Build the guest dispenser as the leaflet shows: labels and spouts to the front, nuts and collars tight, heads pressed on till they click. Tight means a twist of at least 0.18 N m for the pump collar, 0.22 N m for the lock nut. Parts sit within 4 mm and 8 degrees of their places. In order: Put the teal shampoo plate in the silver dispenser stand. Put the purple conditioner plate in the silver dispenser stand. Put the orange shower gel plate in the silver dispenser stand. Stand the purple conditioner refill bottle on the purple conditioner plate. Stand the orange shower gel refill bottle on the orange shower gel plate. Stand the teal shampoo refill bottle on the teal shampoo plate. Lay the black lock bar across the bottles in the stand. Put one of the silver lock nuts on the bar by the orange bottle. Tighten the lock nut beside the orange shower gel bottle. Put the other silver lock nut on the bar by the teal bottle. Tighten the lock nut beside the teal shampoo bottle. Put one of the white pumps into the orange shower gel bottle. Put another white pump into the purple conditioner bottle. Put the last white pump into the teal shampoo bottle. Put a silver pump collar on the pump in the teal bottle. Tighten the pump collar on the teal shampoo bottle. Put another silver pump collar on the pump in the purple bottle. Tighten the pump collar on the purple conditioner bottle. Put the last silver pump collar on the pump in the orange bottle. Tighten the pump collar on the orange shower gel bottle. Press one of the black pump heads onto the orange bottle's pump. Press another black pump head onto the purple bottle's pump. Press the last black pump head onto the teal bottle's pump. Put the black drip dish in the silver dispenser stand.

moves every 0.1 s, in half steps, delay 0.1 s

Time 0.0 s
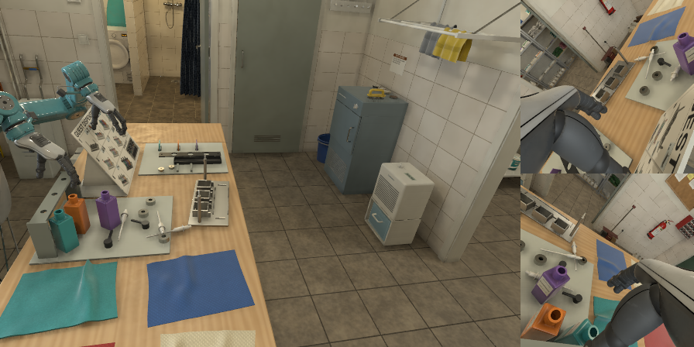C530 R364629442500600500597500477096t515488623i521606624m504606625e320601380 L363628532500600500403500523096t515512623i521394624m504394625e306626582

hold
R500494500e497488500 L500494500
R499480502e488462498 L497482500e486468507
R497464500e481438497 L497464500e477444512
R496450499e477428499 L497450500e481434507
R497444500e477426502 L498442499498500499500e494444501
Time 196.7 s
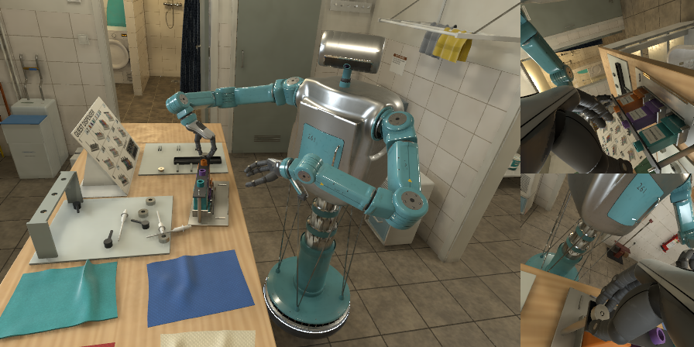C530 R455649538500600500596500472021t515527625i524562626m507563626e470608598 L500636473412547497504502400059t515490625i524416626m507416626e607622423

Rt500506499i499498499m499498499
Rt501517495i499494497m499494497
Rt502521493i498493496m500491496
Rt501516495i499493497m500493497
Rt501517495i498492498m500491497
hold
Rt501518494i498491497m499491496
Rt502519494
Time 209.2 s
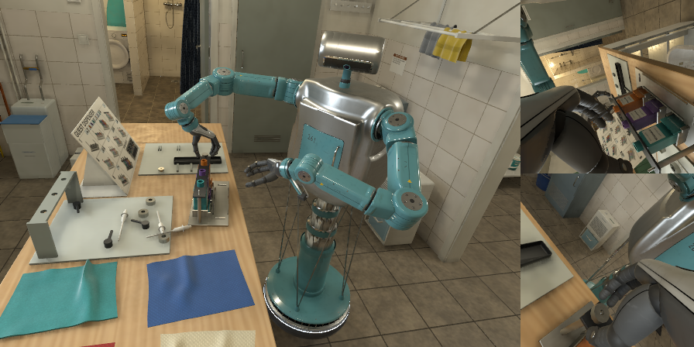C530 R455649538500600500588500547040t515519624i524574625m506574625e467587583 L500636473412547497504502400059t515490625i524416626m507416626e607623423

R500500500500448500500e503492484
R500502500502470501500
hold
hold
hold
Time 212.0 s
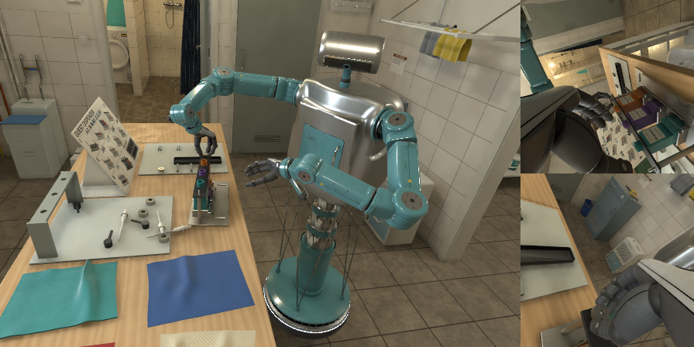C530 R454649538500600501575500567016t515530624i524561626m505561625e467586579 L500636473412547497504502400059t515490625i524416626m507416626e607623423

R500498500500566500500
R500500500500566500500e500500534
R500500500500566500500e502498541
R502500501500566500500e503500547
R502500501498566499500e505502554
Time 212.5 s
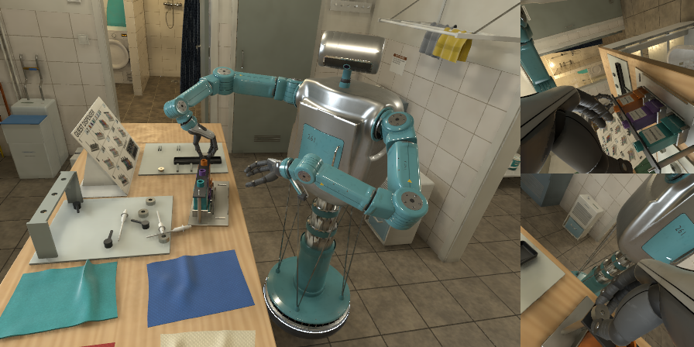C530 R454649538500600500599500516016t513530624i524561625m505561625e467587588 L500636473412547497504502400059t515490625i524416626m507416626e607623423

R502500501500566500500e508502559
R500500500500566500500e511500559
R501500498500566500500
R501500498499566502500t505523492m501489495
R500500500499566502500t505521493i498489496m501490496
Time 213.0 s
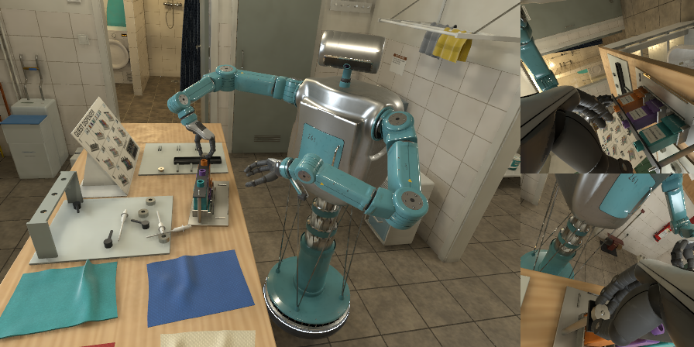C530 R455649538500600501590500456016t513530624i524561625m505561625e469588602 L500636473412547497504502400059t515490625i524416626m507416626e607622423

R500500500498566499500t506523492i498488496
R502500501498566499500t506525491i498487495m499489495
R502500501500566500500t505522493i498489496m499490496
R503500500500568500500t506525491i497488495m499488495e524494552
R503500500500568500500
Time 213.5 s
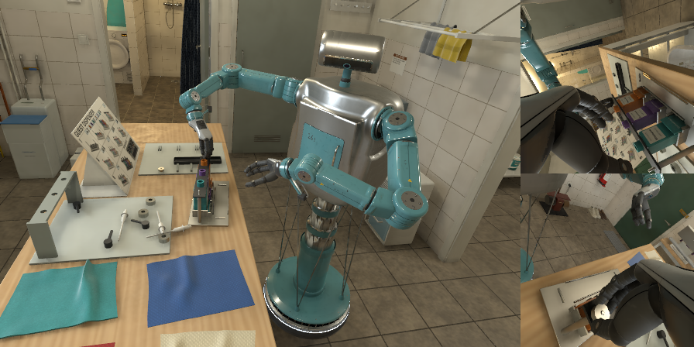C530 R455649538500600500549500413016t513530624i525560625m506561625e475589618 L500636473412547497504502400059t515490625i524416626m507416626e607622423

R502500501500566500500
R502500501500566500500m500489495
R502502501500566500500
R502500501500566500500
R502500501500566500500
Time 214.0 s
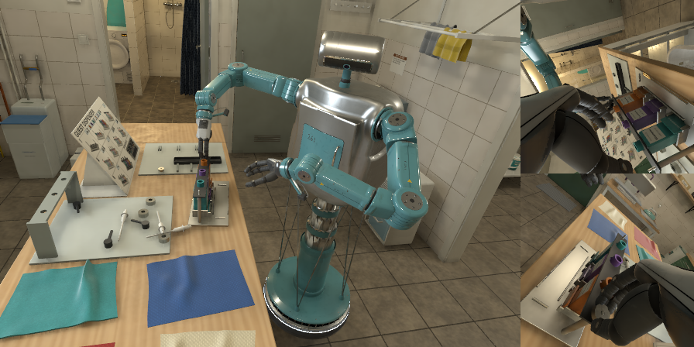C530 R455649538500600500490500401015t514530624i524560625m505561625e481589628 L500636473412547497504502400059t515490625i524416626m507416626e607623423

R502500501500566500500
R503500500502566501500
R503500500502568501500
R500500500500568500500e482488475
R500500500500568500500e475484464
